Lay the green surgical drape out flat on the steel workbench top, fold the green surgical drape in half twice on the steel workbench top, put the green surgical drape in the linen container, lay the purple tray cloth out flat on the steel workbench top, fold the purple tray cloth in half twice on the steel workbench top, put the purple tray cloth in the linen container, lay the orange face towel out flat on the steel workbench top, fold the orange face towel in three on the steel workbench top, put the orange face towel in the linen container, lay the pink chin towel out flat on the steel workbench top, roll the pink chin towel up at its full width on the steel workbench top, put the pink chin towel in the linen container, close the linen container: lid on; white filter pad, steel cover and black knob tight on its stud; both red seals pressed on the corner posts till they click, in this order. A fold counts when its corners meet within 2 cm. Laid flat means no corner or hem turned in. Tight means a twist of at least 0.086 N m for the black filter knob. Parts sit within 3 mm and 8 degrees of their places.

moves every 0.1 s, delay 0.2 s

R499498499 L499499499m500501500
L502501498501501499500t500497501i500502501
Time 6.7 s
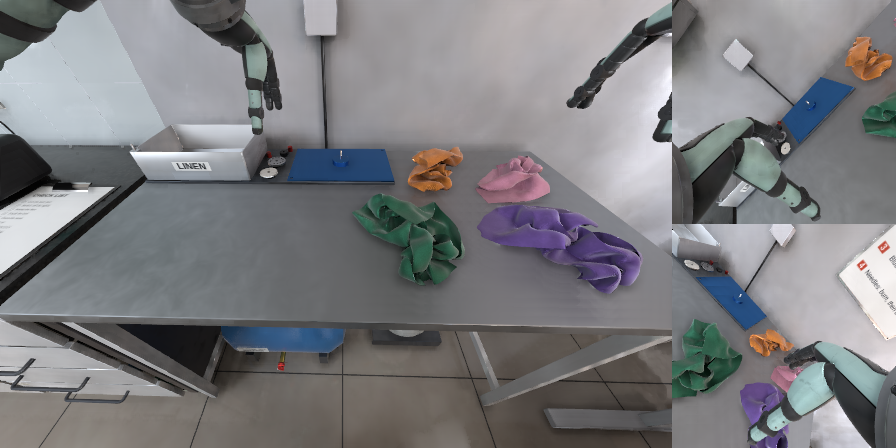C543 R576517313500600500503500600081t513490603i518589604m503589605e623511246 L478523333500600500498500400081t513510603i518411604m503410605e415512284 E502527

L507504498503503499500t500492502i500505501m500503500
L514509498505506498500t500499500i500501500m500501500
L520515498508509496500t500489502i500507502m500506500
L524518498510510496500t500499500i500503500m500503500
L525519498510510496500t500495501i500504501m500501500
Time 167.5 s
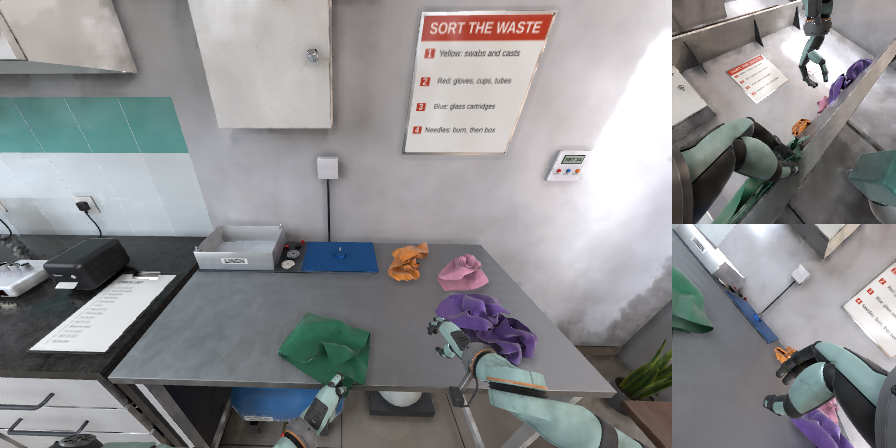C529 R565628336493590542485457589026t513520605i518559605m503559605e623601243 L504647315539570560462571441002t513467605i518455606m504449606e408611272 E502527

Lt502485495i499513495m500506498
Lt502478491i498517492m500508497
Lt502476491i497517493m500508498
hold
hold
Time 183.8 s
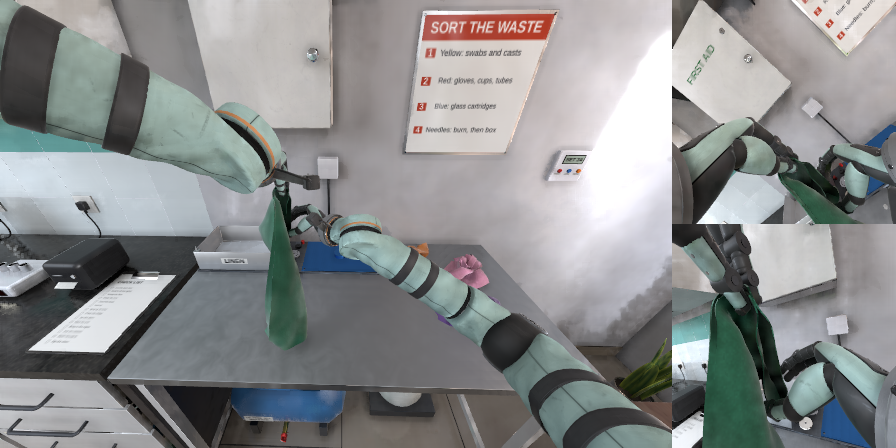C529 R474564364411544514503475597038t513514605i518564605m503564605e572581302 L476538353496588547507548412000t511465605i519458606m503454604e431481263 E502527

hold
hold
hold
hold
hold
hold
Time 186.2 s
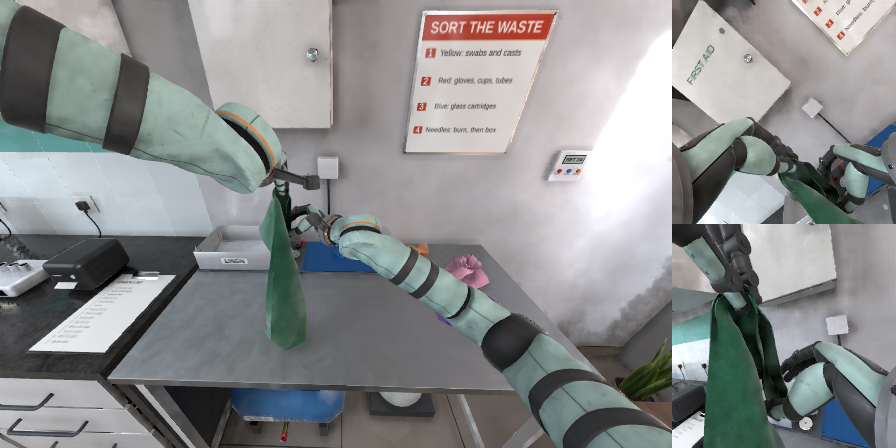C529 R474564364411544514503475597035t513516605i518563605m503563605e572581302 L476538353496588547507548412000t511465605i519458606m503454604e431481263 E502527

Rt500504500i500496500m500495500
Rt500502500
Rt500502500i500499500m500499500
Rt501510498i500495499m500498499
Rt501516496i499491498m500496499
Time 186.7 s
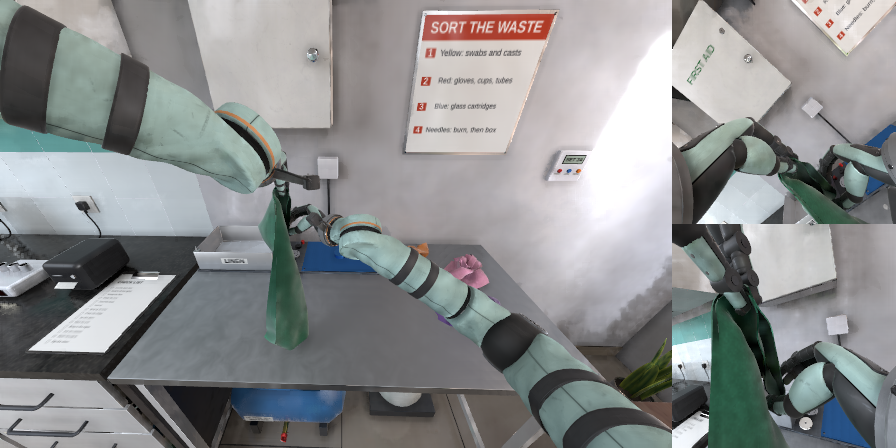C529 R474564364411544514503475597025t513521604i518558605m503558605e572581302 L476538353496588547507548412000t511465605i519458606m503454604e431481263 E502527

Rt501516495i499490497m500495498
Rt501512496i500492498m500495499
Ri500495499m500496499
Rm500497500
Rt500505499i500495499m500497500
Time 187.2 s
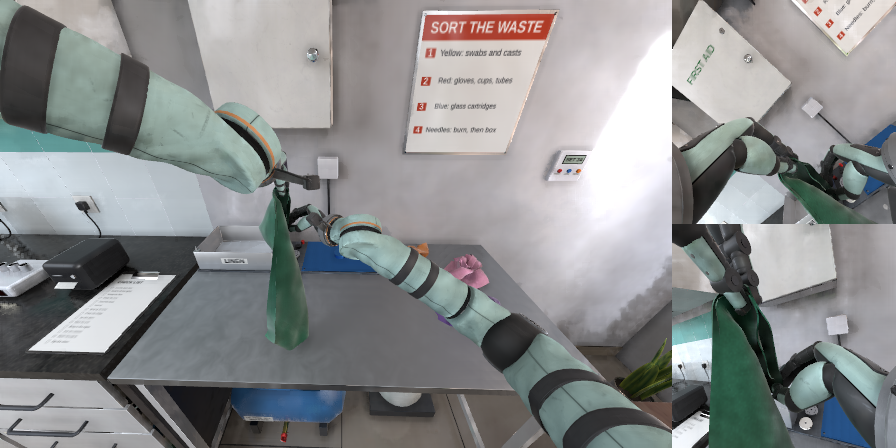C529 R474564364411544514503475597002t514536600i517549603m503553603e572581302 L476538353496588547507548412000t511465605i519458606m503454604e431481263 E502527

Ri500494499
Rt501506498i500494498m500497499
Rt501507498i499493498
Rm500496499
Rt500508497
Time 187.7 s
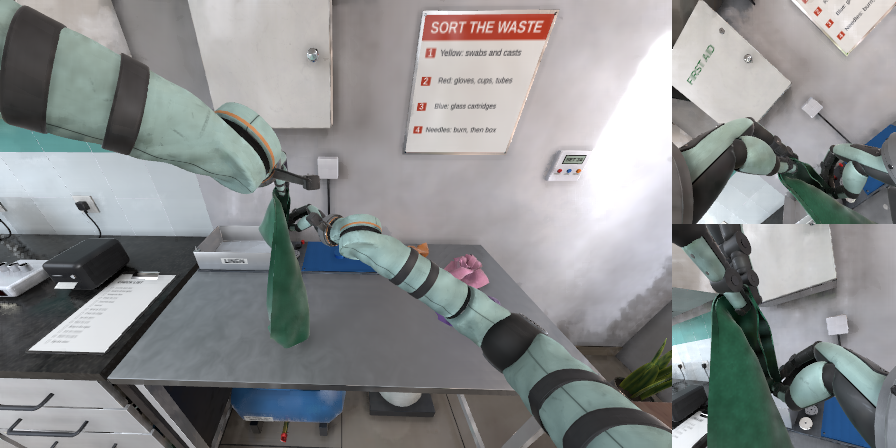C529 R474564364411544514503475597000t514537601i518548604m503550604e572581302 L476538353496588547507548412000t511465605i519458606m503454604e431481263 E502527

Ri500492497
Rt501509497
Ri500491497m500498500
hold
hold
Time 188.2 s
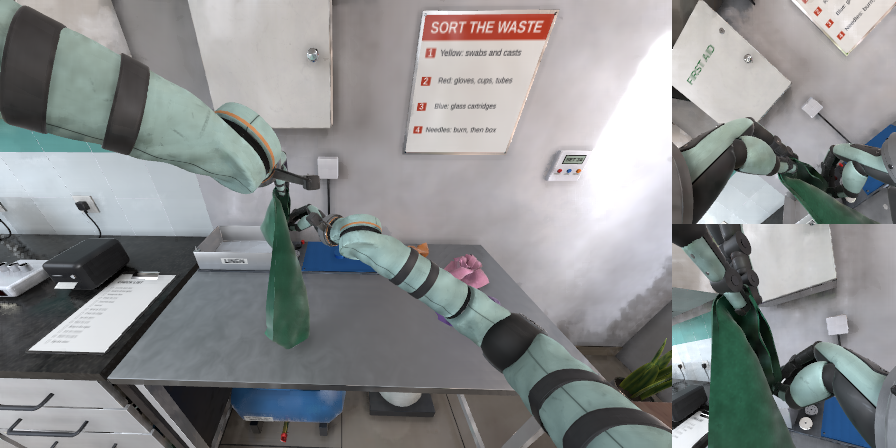C529 R474564364411544514503475597000t513538601i517548604m503547603e572581302 L476538353496588547507548412000t511465605i519458606m503454604e431481263 E502527

Rt501509496i499490497m501498500
hold
Ri500490496
Rt501510496i500490496m500498499
R500499499
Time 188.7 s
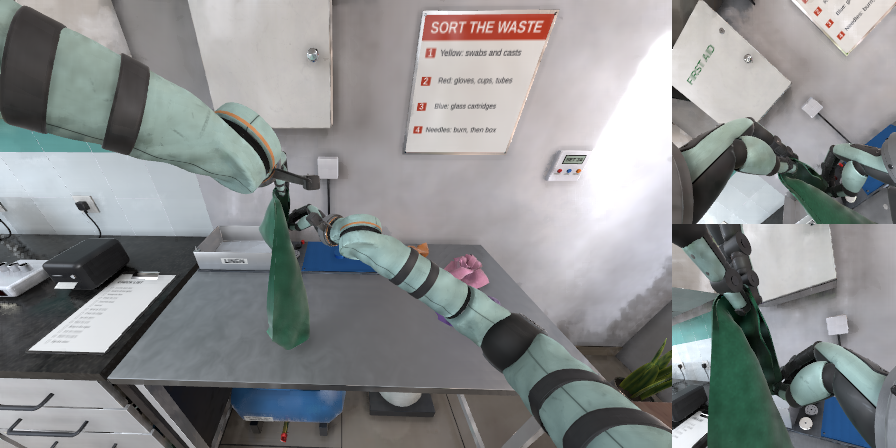C529 R474564364411544514503475597000t513538602i517548605m504545603e572581302 L475538353496588547507548412000t511465605i519458606m503454604e431481263 E502527

hold
Ri499490496
hold
Rm500499500
hold
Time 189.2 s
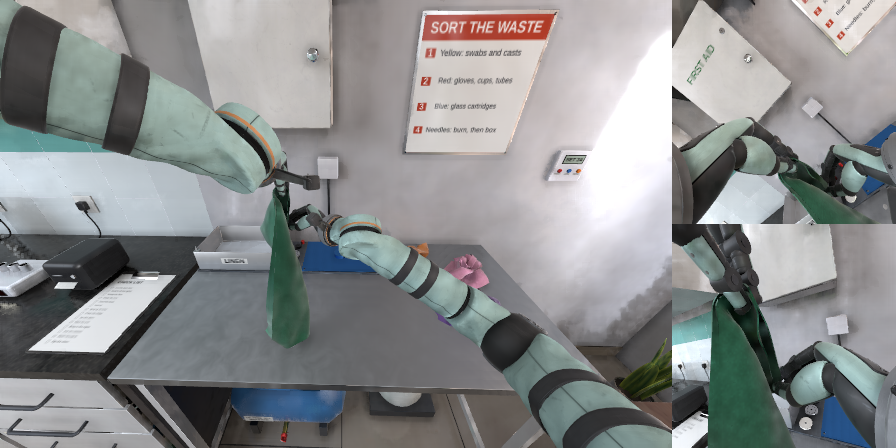C529 R474564364411544514503475597000t513539602i517547605m504544603e571581302 L476538353496588547507548412000t511465605i519458606m503454604e431481263 E502527

R504497498500500498500 L500498498500502500500
R508495496501499496500t502510496 L499498498499504500500e487506504
R514492493503498492500 L498498497499508500500e477510507
R520488492504497488500 L497497497499512500500e468514508
R522485490504497486500i500489496 L497496497499514500500e465518508
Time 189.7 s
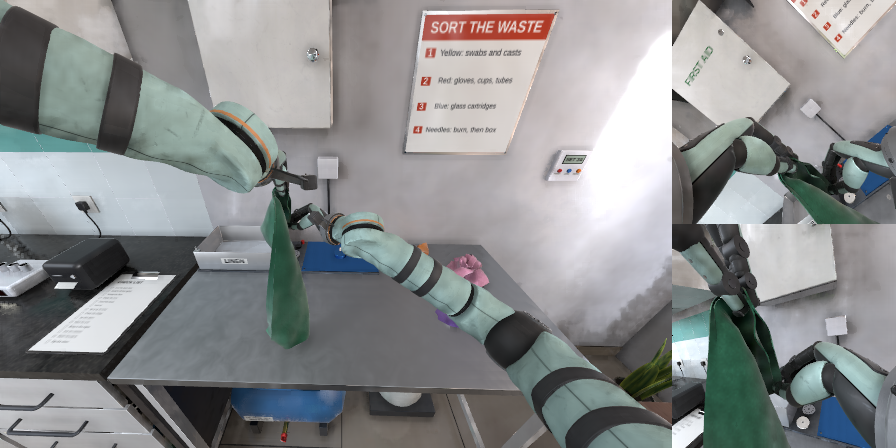C529 R476564364412546513501475597000t513539602i517547605m504543603e573580303 L475537353498588547504547412000t511465605i519458606m503454604e428482263 E502527

R522485489504497485500 L497497497499514500500e467520508
R521484489504497485500m500499500 L498497496498514500500e470520506
R520483490504497485500 L498497496498514500500e473520505
R517484490505496485500 L498498496498514500500e476520505
R514483489505496485500t501510496i498489496 L499498495498514500500e481516503
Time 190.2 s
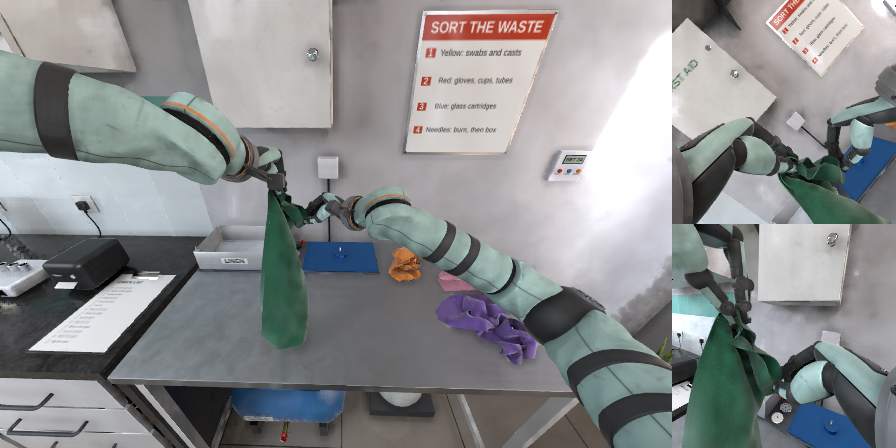C529 R488557359426566514489468594000t514539602i518547605m504543603e585566303 L474537352508589544482545412000t511465605i519458606m503454604e411491266 E502527

R513482489505497486500 L499497495499514500500
R512482489506497486500t501511495 L499497495499513500500
R511482489507497486500i499488495m500499500 L500497495499513501500
R511482489507497486500i500488495 L500497495499513501500
R509481488507496486500 L500497495499512501500
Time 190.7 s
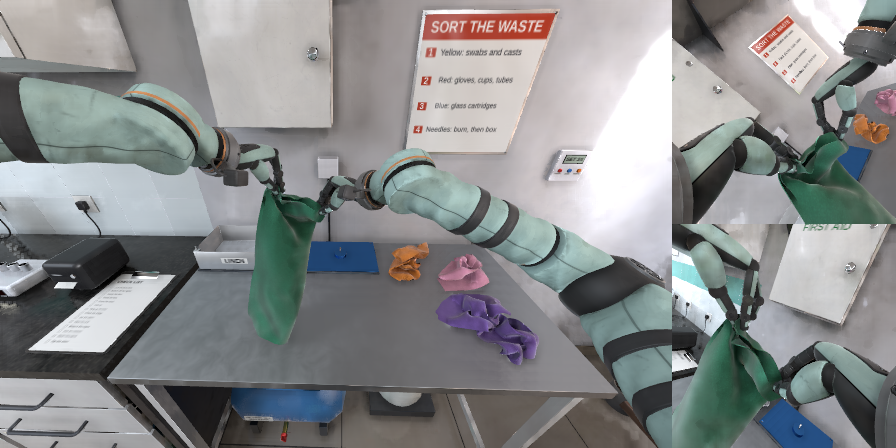C529 R497549354446582518474463589000t513540602i517547605m504542603e591551302 L474536350519591538460542419000t511464605i519458605m503454604e401498266 E502527

R508480488507496486500 L500498495499512501500
R507480488507497487500 L500498494499513501500
R505481488507497487500 L499497494499512500500
R504483490506497488500 L500498495499510500500
R503487492504498492500 L500498496499508501500
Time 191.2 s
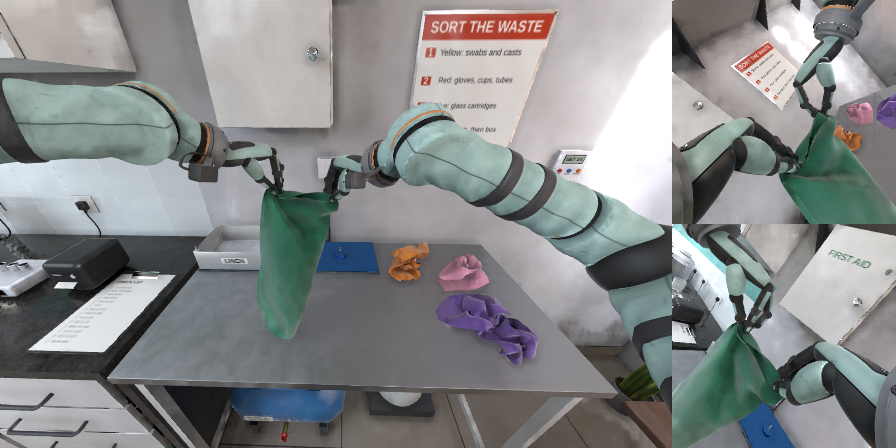C529 R502538348469591529457460581000t514540602i519547605m504542603e592536300 L474535347526592530439540431000t511464605i519458605m503453604e395506268 E502527

R502492495502499496500 L500498497499505501500
L500499498
hold
R502498498
hold
